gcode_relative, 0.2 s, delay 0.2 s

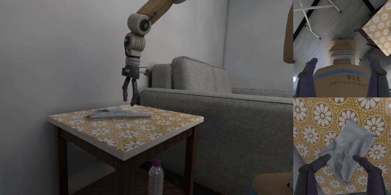R 399 -567 561, 8 -8 -99, -41 90 -10, 57, tips 0 -38 146, 0 36 147. L 284 -10 919, 0 0 -100, 0 -100 0, 126, tips 0 75 146, 0 -74 147. Camera 386 98 650, -9 -99 -11, -100 9 3

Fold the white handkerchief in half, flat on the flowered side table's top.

T1 G91 G1 X6.7 Y6.9 Z13.5 A1.8 B0.8 C-4.5 S59.5
